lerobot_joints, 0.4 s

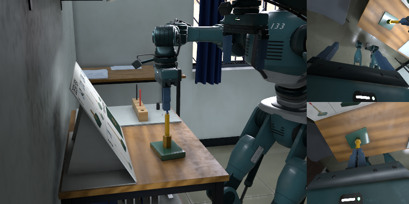R joints 93 -1 -89 55 -87 92 -107, 539 34 156, -2 1 -100, -29 -96 0, 4. L joints 102 48 -72 102 -75 115 -122, 424 227 308, 0 0 -100, 0 -100 0, 110. Torso joints 359. Base. Camera 1021 863 439, -45 -85 -27, -88 47 -1
{"right_j1.pos": 93.1, "right_j2.pos": -0.7, "right_j3.pos": -89.3, "right_j4.pos": 55.4, "right_j5.pos": -86.8, "right_j6.pos": 92.5, "right_j7.pos": -106.6, "right_grip.pos": 4, "left_j1.pos": 102.0, "left_j2.pos": 48.1, "left_j3.pos": -71.6, "left_j4.pos": 101.9, "left_j5.pos": -75.3, "left_j6.pos": 114.7, "left_j7.pos": -121.7, "left_grip.pos": 100, "t1.pos": 358.8, "forward.pos": 0.0, "left.pos": 0.0, "turn_left.pos": 0.0}

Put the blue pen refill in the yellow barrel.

{"right_j1.pos": 92.8, "right_j2.pos": -0.8, "right_j3.pos": -89.6, "right_j4.pos": 55.4, "right_j5.pos": -87.1, "right_j6.pos": 92.2, "right_j7.pos": -106.6, "right_grip.pos": 17, "left_j1.pos": 102.0, "left_j2.pos": 48.1, "left_j3.pos": -71.6, "left_j4.pos": 101.8, "left_j5.pos": -75.3, "left_j6.pos": 114.7, "left_j7.pos": -121.7, "left_grip.pos": 100, "t1.pos": 358.8, "forward.pos": 0.0, "left.pos": 0.0, "turn_left.pos": 0.0}
